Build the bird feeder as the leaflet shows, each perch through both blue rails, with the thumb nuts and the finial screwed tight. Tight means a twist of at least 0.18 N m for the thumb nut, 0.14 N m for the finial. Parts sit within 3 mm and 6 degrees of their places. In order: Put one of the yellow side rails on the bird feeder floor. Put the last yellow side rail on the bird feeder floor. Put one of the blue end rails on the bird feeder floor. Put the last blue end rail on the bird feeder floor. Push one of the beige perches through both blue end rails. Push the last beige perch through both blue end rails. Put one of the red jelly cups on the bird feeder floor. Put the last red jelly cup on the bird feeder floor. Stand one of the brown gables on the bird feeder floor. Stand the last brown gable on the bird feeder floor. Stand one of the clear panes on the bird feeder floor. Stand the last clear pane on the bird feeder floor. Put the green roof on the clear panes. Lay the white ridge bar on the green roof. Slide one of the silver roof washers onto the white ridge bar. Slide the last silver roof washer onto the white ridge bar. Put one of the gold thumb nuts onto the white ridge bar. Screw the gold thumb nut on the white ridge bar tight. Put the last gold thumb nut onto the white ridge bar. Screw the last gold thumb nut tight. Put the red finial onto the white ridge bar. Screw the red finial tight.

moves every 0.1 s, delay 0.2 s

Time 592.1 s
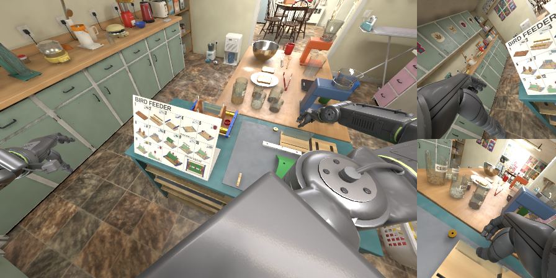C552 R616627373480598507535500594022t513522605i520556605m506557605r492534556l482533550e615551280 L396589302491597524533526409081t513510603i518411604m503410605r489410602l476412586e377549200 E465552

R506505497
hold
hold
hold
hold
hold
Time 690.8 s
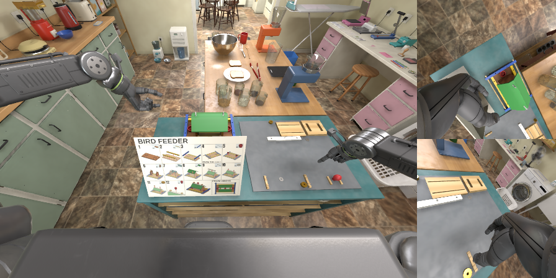C555 R622631314475597496584524548029t512511605i513568605m505537562r492534555l482533550e630551236 L451586353589539525539408503025t513487605i513434606m506463562r492466556l482467550e385536277 E500555

R533507463503489491500 L497493485
R533508463503489490500 L496493485500501501500e495495491
R533508464503490490500e494494471 L497493485
R532508466503490491500 L497493487
R527507471502492493500 L497495489
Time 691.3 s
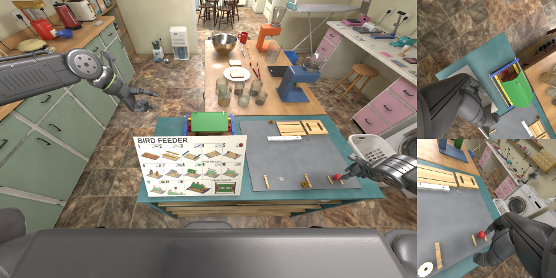C555 R638633298489599497577510562029t512511605i513568605m505537562r492534555l482533550e628546221 L450583347589539524540408502025t513487605i513434606m506463562r492466556l482467550e382535273 E500555

R520504477502494495500 L497495491500501500500
R512502486501496496500
hold
hold
hold
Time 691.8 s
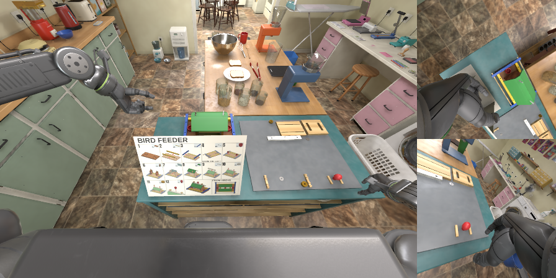C555 R649636287499600500570500571029t512511605i513568605m505537562r492534555l482533550e626544213 L449580343589540523541409502025t513487605i513434606m506463562r492466556l482467550e380535269 E500555

hold
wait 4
L499500499
hold
hold
L499499498 B499499503
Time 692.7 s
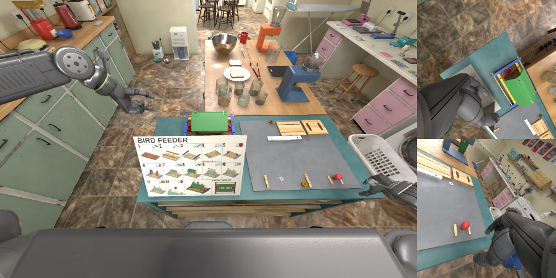C555 R650636287500600500570500572029t512511605i513568605m505537562r492534555l482533550e626544212 L449580343589540523541409502025t513487605i513434606m506463562r492466556l482467550e380535269 E500555

B497496510
B495491521
B492487533
B489483543
B487479553
B485475561
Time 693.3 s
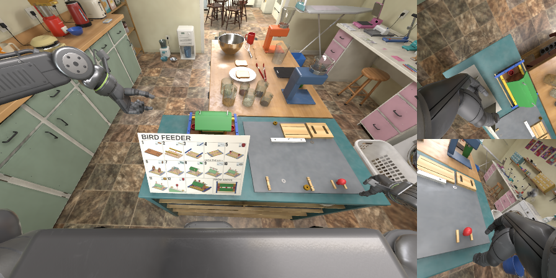C555 R650636286500600500570500572029t512511605i513568605m505537562r492534555l482533550e627544212 L449580343589540523540409502025t513487605i513434606m506463562r492466556l482467550e381535268 E500555

B484472568
B483470573
B482468577
B481468579
B481468580
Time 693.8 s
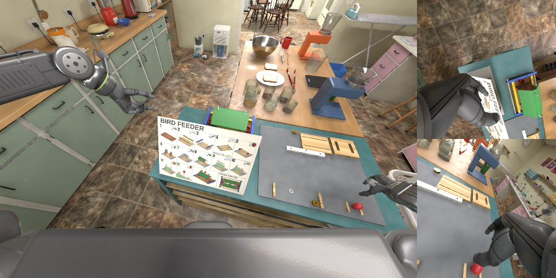C555 R650636287500600500570500572029t512511605i513568605m505537562r492534555l482533550e626544212 L449580343589540523541409502025t513487605i513434606m506463562r492466556l482467550e380535269 E500555

B482468578
B483469575
B484471570
B485474564
B486478556
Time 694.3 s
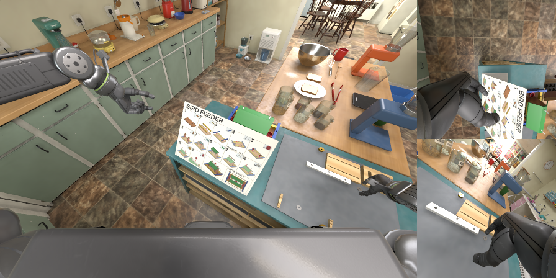C555 R650636287500600500570500572029t512511605i513568605m505537562r492534555l482533550e626544213 L449580343589540523541409502025t513487605i513434606m506463562r492466556l482467550e380535270 E500555

B488481546
B491485536
B494490526
B496495515
hold
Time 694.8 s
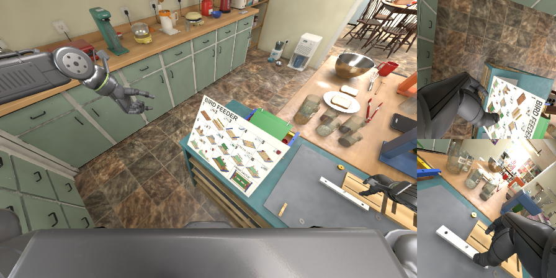C555 R650636287500600500570500572029t512511605i513568605m505537562r492534555l482533550e626544213 L449580343589540523541409502025t513487605i513434606m506463562r492466556l482467550e380535270 E500555

hold
hold
hold
hold
hold
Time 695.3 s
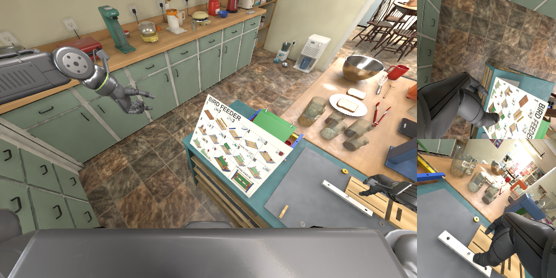C555 R650636287500600500570500572029t512511605i513568605m505537562r492534555l482533550e626544212 L449580343589540523541409502025t513487605i513434606m506463562r492466556l482467550e380535269 E500555

Rt500498500i501503500m500500503
Rt500492501i502509501m499502517
Rt500485500i504513501m499521536
Rt500482498i505517498m500541538
Rt500486498i505511498m501549526
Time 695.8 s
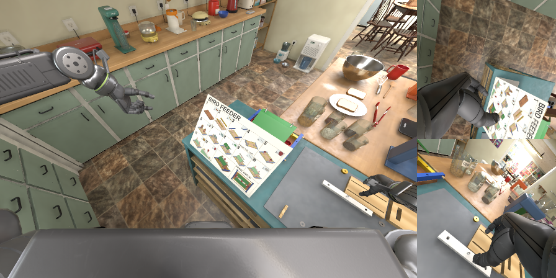C555 R650636287500600500570500572033t512508605i513572606m505536567r492534555l482533550e626544212 L449580343589540523541409502025t513487605i513434606m506463562r492466556l482467550e380535269 E500555

Ri504507498m501531508
Rm501518500
Ri501503499
hold
E492499
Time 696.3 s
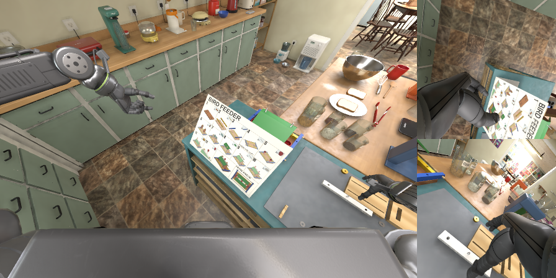C555 R650636287500600500570500572081t512490603i520588605m505585605r492534555l482533550e626544212 L449580343589540523541409502025t513487605i513434606m506463562r492466556l482467550e380535269 E500555

E469497
E436494
E406492
E392491
E397491
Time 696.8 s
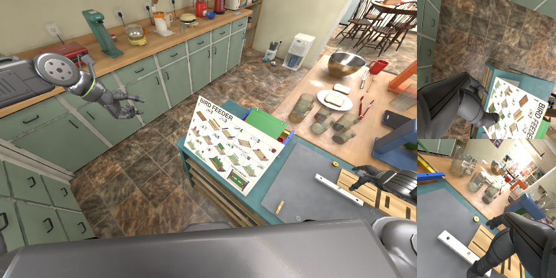C554 R643636302500600500562500579081t512489603i520589604m505590605r492534555l482533550e627544226 L437580337586540532540409506025t513487605i513434606m506463562r492466556l482467550e377535256 E494554

E422493
hold
hold
hold
hold
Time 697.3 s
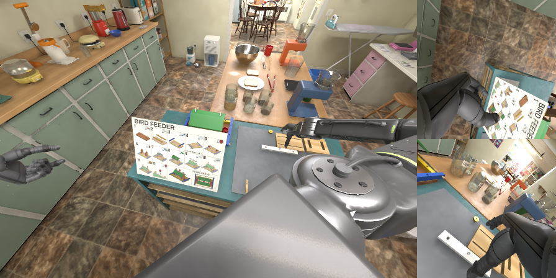C552 R594637359500600500518500598081t512489603i520589604m505590605r492534555l482533550e615545284 L395581295561540568533409524025t513487605i513434606m506463562r492466556l482467550e379536195 E466552

hold
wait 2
R500503499t500510501i500495501m500494500
R499507499t500515501i500490501m500489500
R498512500500500499500t500515501i500488501m500487500
R498516501t500513500i500488500m500487500
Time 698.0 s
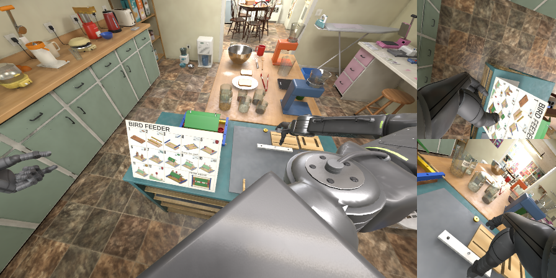C552 R591638361500600500516500599080t512494604i520586605m505587605r492534555l482533550e614545287 L394581292560540569532409525025t513487605i513434606m506463562r492466556l482467550e379536193 E465552

R496519501500500498500t500506500i500489500m500488500
R496521501t500507500i500489500m500490500
R495521501t500505500i500496500m500495500
R496520501500500499500t500501500i500501500m500500501
R496519501500500498500t500506500i500498500m500498500
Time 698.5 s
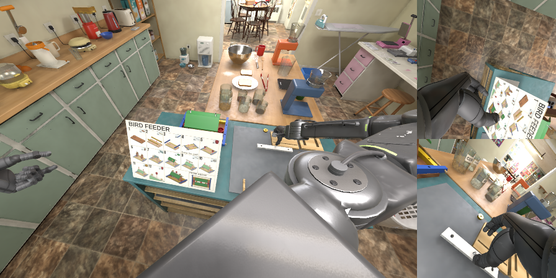C552 R589646362502600500516500599045t512510604i520568606m505568605r492534555l482533550e612549292 L394581292560540569532409525025t513487605i513434606m506463562r492466556l482467550e379536192 E465552

R496519501t500501500m500498500e490505521
R496519501500500498500t500505499m500496499
R497519500t500499500m500499500
R498515500
R499511500
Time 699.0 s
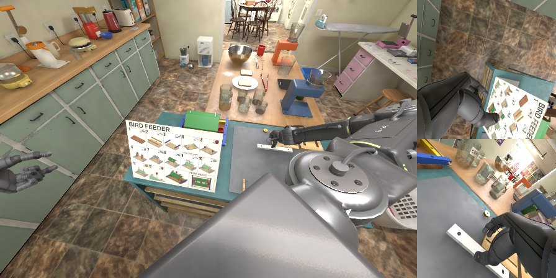C552 R588655363504600500516500599038t512515604i520566606m505565605r492534555l482533550e608552300 L394581292560540569532409525025t513487605i513434606m506463562r492466556l482467550e380536192 E465552

R499506500
hold
hold
hold
hold
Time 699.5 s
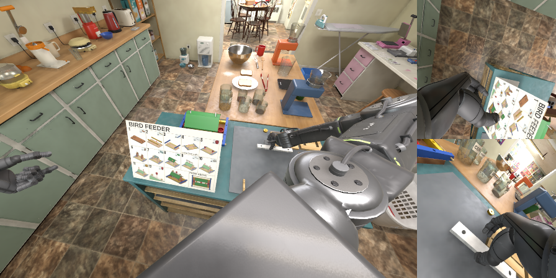C552 R587659364505600500516500599039t512513604i520565606m505565605r492534555l482533550e605554304 L394581292560540569532409525025t513487605i513434606m506463562r492466556l482467550e380536192 E465552

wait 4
R501500499
R501502499
R501504498
R501505498500500501500
R501505499
R501505499500500502500
R501505499
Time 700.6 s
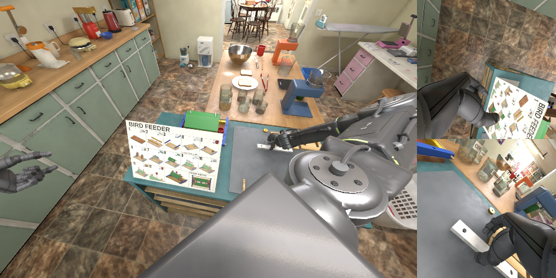C552 R587661363504600499516500599039t512513604i520565606m505565605r492534555l482533550e605555305 L394581292560540569532409525025t513487605i513434606m506463562r492466556l482467550e380536192 E465552

R501506499500501502500
R500506500
R500506500500500501500
R501504499500500501500
R501503499
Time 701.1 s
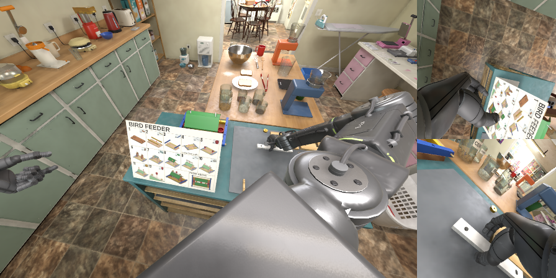C552 R588664364502600499517500599039t512513604i520565606m505565605r492534555l482533550e603555307 L394581292560540569532409525025t513487605i513434606m506463562r492466556l482467550e380536192 E465552

hold
hold
hold
Rt500505500i500494500m500495500
hold
Rm500495500
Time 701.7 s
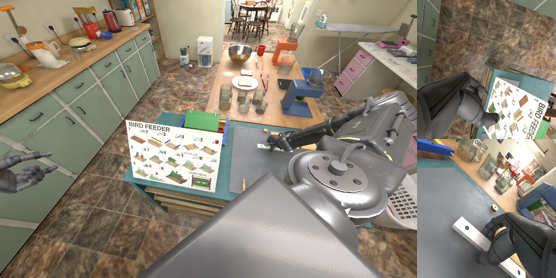C552 R588665364501600499517501599039t512513604i520565606m505565605r492534555l482533550e602556309 L394581292560540569532409525025t513487605i513434606m506463562r492466556l482467550e380536192 E465552

Rt500504500i500494500m500495500
Rt500504500i500494500m500495500
Rt500504500i500493500m500495500
Rt500504500i500493500m500495500
Rt500502500i500493499m500495500
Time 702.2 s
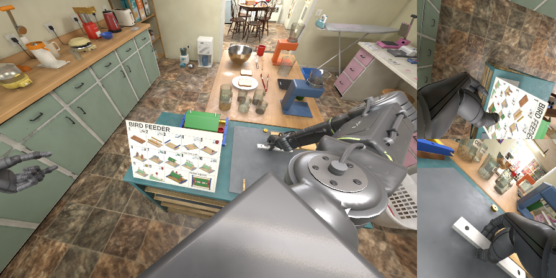C552 R588665364501600499517501599024t512520605i520557606m505557605r492534555l482533550e602556309 L394581292560540569532409525025t513487605i513434606m506463562r492466556l482467550e380536192 E465552

Rt500503499i499496499m500499499
Rt501511497i499495498m500497498r500500499l500500499
Rt502518495i498493497m500494497r500500497l500500498
Rt502520494i499491497m499493497l501500498
Ri499490497m499492497l501501498
